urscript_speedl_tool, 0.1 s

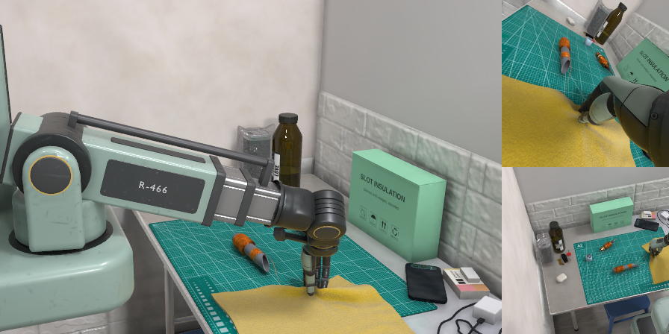R 134 634 1141, 0 100 0, 7 0 100, 0, tips 15 39 126, 22 53 126, 3 52 127, -12 47 122. Camera 661, 1 32 95, 100 -2 0

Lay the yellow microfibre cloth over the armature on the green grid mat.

speedl(in_tool([-0.029, 0.019, -0.138, 0.00, 0.00, 0.00]), a=5)
rq_move(255)
set_thumb([0.000, 0.000, 0.000])
set_index([0.000, 0.000, 0.000])
set_middle([0.000, 0.000, 0.000])
set_ring([0.000, 0.000, 0.000])
